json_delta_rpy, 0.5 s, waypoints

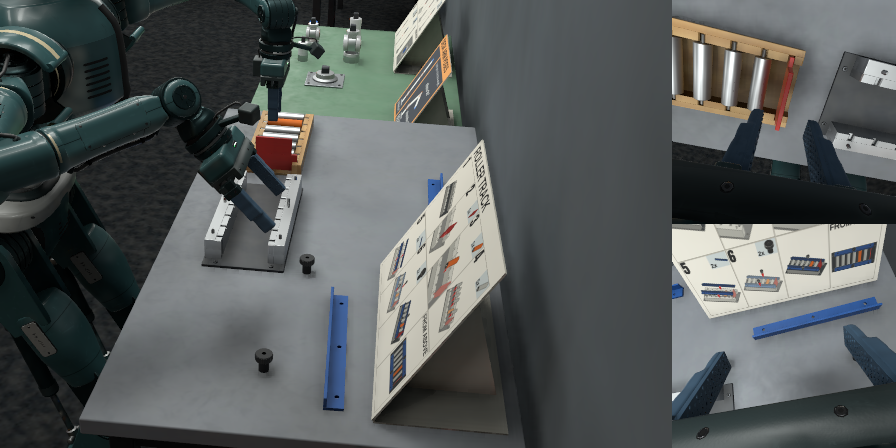R 474 -328 217, 68 0 -73, 0 -100 1, 110. L 404 227 141, 0 0 -100, 0 -100 0, 40. Base. Camera 634 -1520 858, -4 87 -49, 100 8 5

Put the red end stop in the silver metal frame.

{"right": {"position": {"x": -0.1, "y": 0.0, "z": -0.3}}, "left": {"position": {"x": -0.4, "y": 0.3, "z": -35.4}, "grip": 0.29}}
